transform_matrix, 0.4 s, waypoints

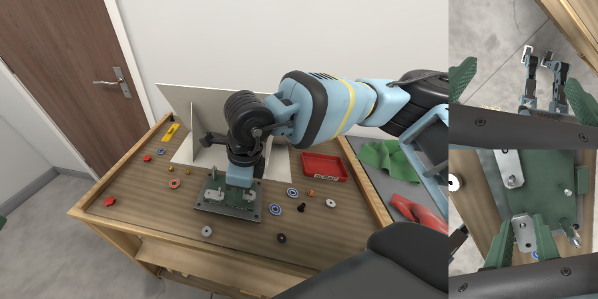R 409 -141 947, 0 0 -100, 84 -54 0, 25. L 348 232 1129, 0 0 -100, 0 -100 0, 110. Base. Camera 203 -28 1290, 71 -25 -66, -33 -94 0
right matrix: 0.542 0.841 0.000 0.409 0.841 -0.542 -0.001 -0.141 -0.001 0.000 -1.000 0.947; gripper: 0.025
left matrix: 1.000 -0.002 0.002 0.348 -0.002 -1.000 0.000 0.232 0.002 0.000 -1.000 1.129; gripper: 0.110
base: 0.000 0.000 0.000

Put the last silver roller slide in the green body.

right matrix: 0.526 0.850 0.000 0.409 0.850 -0.526 0.000 -0.141 0.000 0.000 -1.000 0.923; gripper: 0.000
